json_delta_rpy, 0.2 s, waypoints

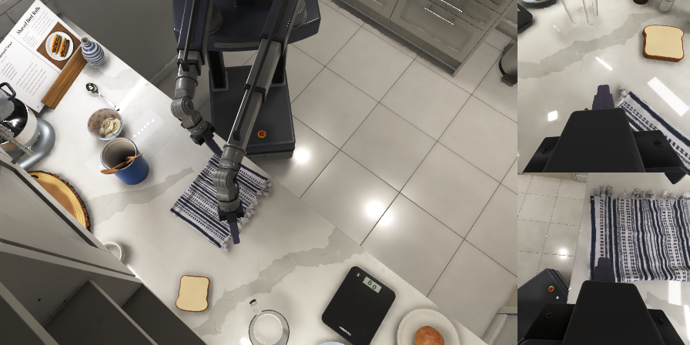R 608 -146 42, 43 43 -79, 71 -70 0, 0. L 930 -110 56, 67 6 -74, 9 -100 0, 0. Camera 1161 -50 1343, -34 3 -94, 9 100 0

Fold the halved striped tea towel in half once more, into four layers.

{"right": {"position": {"x": 8.6, "y": -6.3, "z": 1.7}, "rotation": {"roll": 0.6, "pitch": -0.4, "yaw": 0.0}}, "left": {"position": {"x": -12.6, "y": 2.9, "z": -0.8}, "rotation": {"roll": -0.2, "pitch": 0.4, "yaw": 9.6}}}
